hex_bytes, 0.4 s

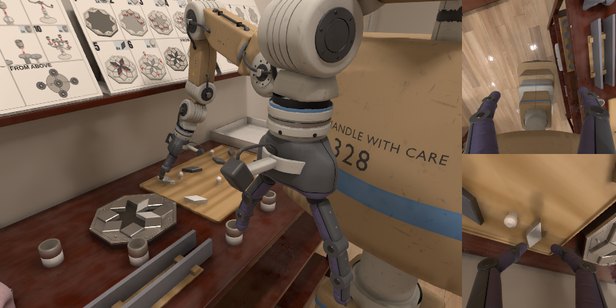R -215 468 913, -43 90 2, -16 -5 -99, 39, tips 0 -28 146, 0 27 147. L 66 244 279, 0 100 0, -64 0 77, 126, tips 0 75 146, 0 -74 147. Base. Camera 1276, 0 40 92, 100 -1 0

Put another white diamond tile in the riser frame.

84679B8927FC7BA6DEB0A800800800800800800800800800800800800000800800800800800800800800800
